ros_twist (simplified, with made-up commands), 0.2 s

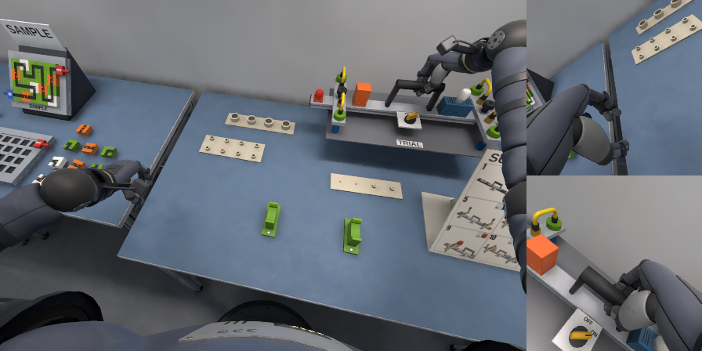R 726 -361 244, 0 10 -100, 100 9 1, 0, tips 18 41 122, 19 58 125, 5 50 123, -13 50 120, -28 58 109. L 403 343 137, 1 0 -100, -99 -12 -1, 38, tips 15 -20 124, 24 -74 126, 6 -73 125, -10 -40 66, -21 -39 59. Base. Head 6 57. Camera 125 5 690, 54 6 -84, 10 -99 0

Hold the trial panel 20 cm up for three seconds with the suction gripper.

right_twist: {linear: {x: 0.002, y: 0.005, z: -0.170}, angular: {x: 0.00, y: 0.00, z: 0.00}}
right_gripper: {position: 0.000}
right_thumb: {thumb_x: 0.000, thumb_y: 0.000, thumb_z: 0.000}
right_index: {index_x: 0.000, index_y: 0.000, index_z: 0.000}
right_middle: {middle_x: 0.000, middle_y: 0.000, middle_z: 0.000}
right_ring: {ring_x: 0.000, ring_y: 0.000, ring_z: 0.000}
right_little: {little_x: 0.000, little_y: 0.000, little_z: 0.000}
left_twist: {linear: {x: 0.000, y: 0.000, z: 0.000}, angular: {x: 0.00, y: 0.00, z: 0.00}}
left_gripper: {position: 0.038}
left_thumb: {thumb_x: 0.000, thumb_y: 0.000, thumb_z: 0.000}
left_index: {index_x: 0.000, index_y: 0.000, index_z: 0.000}
left_middle: {middle_x: 0.000, middle_y: 0.000, middle_z: 0.000}
left_ring: {ring_x: 0.000, ring_y: 0.000, ring_z: 0.000}
left_little: {little_x: 0.000, little_y: 0.000, little_z: 0.000}
cmd_vel: {linear: {x: 0.000, y: 0.000}, angular: {z: 0.00}}
head: {pan: 0.00, tilt: 0.00}
